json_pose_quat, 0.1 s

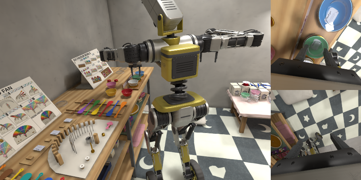R 266 -420 167, 0 0 -100, -60 -80 0, 95. L 481 121 73, 0 0 -100, -27 -96 0, 53. Base. Camera -824 395 552, 89 -17 -43, -23 -97 -9
{"right": {"position": [0.266, -0.420, 0.167], "rotation": [0.001, 0.949, -0.315, 0.002], "gripper": 0.095}, "left": {"position": [0.481, 0.121, 0.073], "rotation": [0.000, 0.990, -0.138, 0.000], "gripper": 0.053}, "base": [0.000, 0.000, 0.000]}

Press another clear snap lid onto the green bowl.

{"right": {"position": [0.265, -0.420, 0.166]}, "left": {"position": [0.481, 0.120, 0.069], "rotation": [0.000, 0.992, -0.126, 0.000], "gripper": 0.043}}
